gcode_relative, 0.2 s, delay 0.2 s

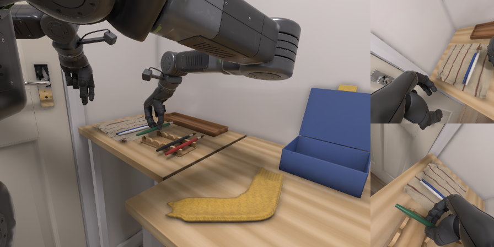R 441 -345 47, -14 -10 -99, 78 60 -17, 8, tips 15 34 124, 24 57 126, 6 58 125, -10 41 60, -21 40 55. L 428 -133 149, 0 1 -100, -100 -4 0, 38, tips 15 -20 125, 24 -73 126, 6 -73 125, -10 -41 66, -22 -39 59. Base. Camera -242 -285 273, 93 -22 -30, -22 -97 3

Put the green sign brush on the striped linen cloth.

T1 G91 G1 X33.9 Y22.5 Z-1.5 A-3.6 B4.6 C-0.7 S0.0
T2 G91 G1 X0.0 Y0.0 Z0.0 A0.0 B0.0 C0.0 S38.0
